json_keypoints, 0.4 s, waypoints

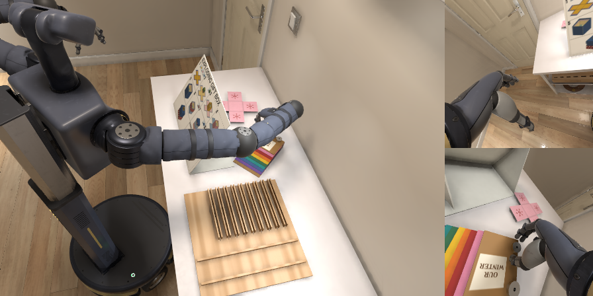R 645 -325 59, 0 0 -100, 22 98 0, 40, tips 15 19 124, 24 74 125, 6 74 125, -10 40 66, -21 39 60. L 317 374 282, 0 0 -100, -100 0 0, 96, tips 15 12 123, 21 -106 124, 4 -106 125, -13 -107 122, -28 -104 102. Base. Camera -168 -729 1002, 50 38 -78, 66 -75 6
{"right": {"points": [645.1, -325.5, 179.0, 638.9, -354.3, 58.9, 651.8, -296.1, 59.1], "thumb": [14.9, 19.4, 124.3], "index": [23.6, 74.0, 125.1], "middle": [5.7, 74.3, 125.4], "ring": [-9.9, 40.0, 66.0], "little": [-20.9, 38.8, 59.9]}, "left": {"points": [316.9, 373.8, 402.4, 259.0, 373.9, 282.4, 375.0, 373.9, 282.5], "thumb": [15.0, 12.0, 123.1], "index": [21.1, -105.7, 124.2], "middle": [4.0, -106.2, 125.3], "ring": [-12.6, -106.9, 121.5], "little": [-28.1, -104.4, 102.2]}, "base": [0.0, 0.0, 0.000]}

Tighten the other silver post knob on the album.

{"right": {"points": [645.0, -325.4, 178.5, 639.4, -354.8, 58.5, 650.3, -295.6, 58.6], "thumb": [14.9, 18.8, 124.2], "middle": [5.7, 74.4, 125.3], "ring": [-9.9, 40.0, 65.9], "little": [-20.7, 38.7, 59.9]}, "left": {"points": [317.0, 373.8, 402.4, 259.0, 373.8, 282.4, 375.0, 373.8, 282.4]}, "base": [0.1, 0.0, 0.000]}
